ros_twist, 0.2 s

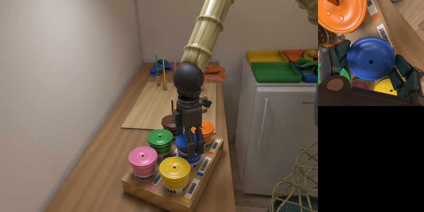R 632 239 941, 0 0 -100, -47 88 0, 93. Camera 555 854 1438, 23 -84 -49, -97 -22 -8

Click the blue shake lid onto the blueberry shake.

twist: {linear: {x: -0.003, y: -0.003, z: -0.022}, angular: {x: 0.00, y: 0.00, z: 0.00}}
gripper: {position: 0.083}
